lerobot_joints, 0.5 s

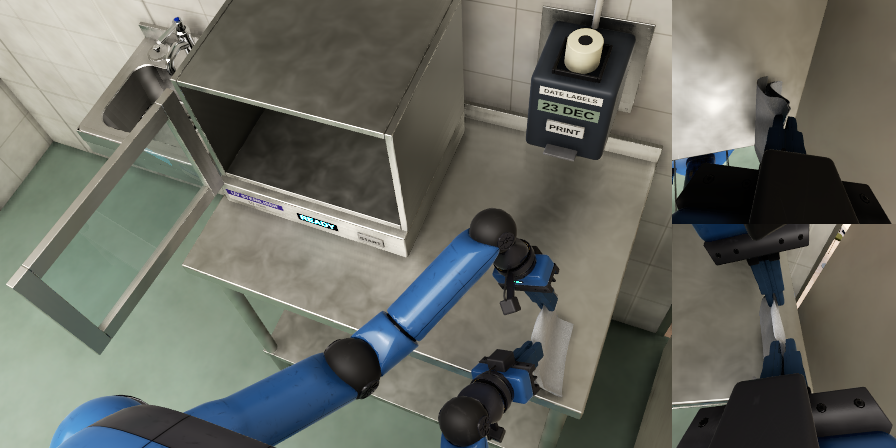R joints -21 -5 129 -34 -73 -1, 535 -168 127, 83 -25 -49, 1 -88 47, 7. L joints -27 52 56 24 -94 32, 638 -164 122, 1 -47 -88, 1 -88 47, 4. Torso joints 639. Camera 77 -229 1325, 41 35 -84, 42 -89 -17
{"right_j1.pos": -20.9, "right_j2.pos": -5.2, "right_j3.pos": 129.5, "right_j4.pos": -33.8, "right_j5.pos": -72.9, "right_j6.pos": -0.8, "right_grip.pos": 7, "left_j1.pos": -26.5, "left_j2.pos": 51.7, "left_j3.pos": 56.3, "left_j4.pos": 24.4, "left_j5.pos": -93.8, "left_j6.pos": 32.0, "left_grip.pos": 4, "t1.pos": 639.0}

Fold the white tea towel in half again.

{"right_j1.pos": -36.6, "right_j2.pos": -2.2, "right_j3.pos": 113.6, "right_j4.pos": -48.9, "right_j5.pos": -72.9, "right_j6.pos": 16.7, "right_grip.pos": 4, "left_j1.pos": -17.5, "left_j2.pos": 40.8, "left_j3.pos": 64.1, "left_j4.pos": 29.6, "left_j5.pos": -93.5, "left_j6.pos": 23.2, "left_grip.pos": 6, "t1.pos": 639.0}
